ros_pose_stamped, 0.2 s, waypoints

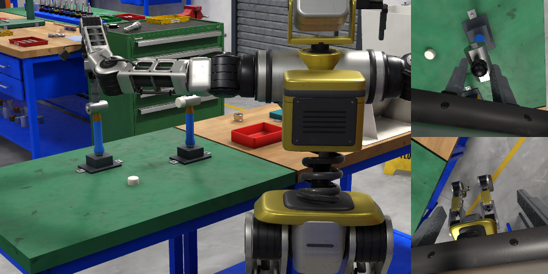R 316 -129 413, 0 0 -100, 0 -100 0, 110. L 374 624 222, 0 0 -100, 98 19 0, 34. Base. Camera -1504 145 689, 95 8 -30, 8 -100 -1
right_pose: {position: {x: 0.3161, y: -0.1285, z: 0.4129}, orientation: {x: -1.000, y: 0.000, z: 0.000, w: 0.001}}
right_gripper: {position: 0.1100}
left_pose: {position: {x: 0.3744, y: 0.6239, z: 0.2215}, orientation: {x: 0.635, y: 0.772, z: -0.001, w: 0.000}}
left_gripper: {position: 0.0342}
base: {forward: 0.0000, left: 0.0000, turn_left: 0.000}

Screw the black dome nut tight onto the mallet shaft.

right_pose: {position: {x: 0.3161, y: -0.1286, z: 0.4129}, orientation: {x: -1.000, y: 0.000, z: 0.000, w: 0.001}}
left_pose: {position: {x: 0.3744, y: 0.6239, z: 0.2216}, orientation: {x: 0.440, y: 0.898, z: -0.001, w: 0.000}}
